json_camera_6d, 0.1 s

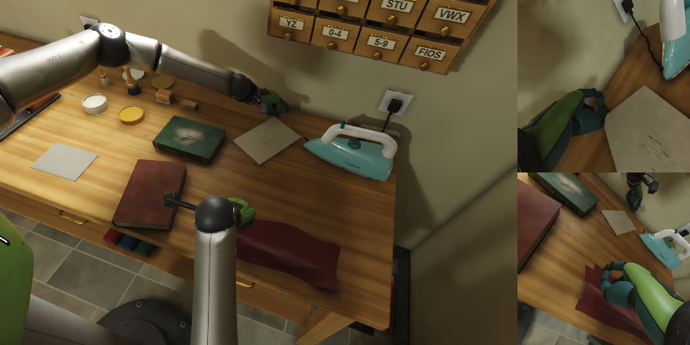R -73 143 689, -11 71 70, 34 -64 69, 0, tips 33 78 94, 29 110 122, 5 40 64, -10 38 59, -22 38 55. L 45 -195 990, 8 52 85, -79 55 -26, 0, tips 33 -78 94, 29 -109 121, 6 -40 64, -10 -38 58, -22 -38 54. Camera 696, 6 -61 -79
{"right": {"position": [-0.073, 0.143, 0.689], "rotation": [-0.936, -0.310, 0.168, 0.335, -0.636, 0.695], "gripper": 0.000, "thumb": [0.033, 0.078, 0.094], "index": [0.029, 0.110, 0.122], "middle": [0.005, 0.040, 0.064], "ring": [-0.010, 0.038, 0.059], "little": [-0.022, 0.038, 0.055]}, "left": {"position": [0.045, -0.195, 0.990], "rotation": [0.604, 0.652, -0.459, -0.793, 0.550, -0.262], "gripper": 0.000, "thumb": [0.033, -0.078, 0.094], "index": [0.029, -0.109, 0.121], "middle": [0.006, -0.040, 0.064], "ring": [-0.010, -0.038, 0.058], "little": [-0.022, -0.038, 0.054]}}

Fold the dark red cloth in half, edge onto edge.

{"right": {"position": [-0.100, 0.149, 0.708], "rotation": [-0.938, -0.303, 0.167, 0.329, -0.629, 0.704], "gripper": 0.000, "thumb": [0.033, 0.078, 0.094], "index": [0.029, 0.110, 0.122], "middle": [0.005, 0.039, 0.065], "ring": [-0.010, 0.038, 0.059], "little": [-0.022, 0.038, 0.055]}, "left": {"position": [0.045, -0.195, 0.990], "rotation": [0.604, 0.652, -0.459, -0.793, 0.550, -0.262], "gripper": 0.000, "thumb": [0.033, -0.078, 0.095], "index": [0.029, -0.110, 0.121], "middle": [0.006, -0.040, 0.064], "ring": [-0.010, -0.038, 0.058], "little": [-0.021, -0.038, 0.055]}}
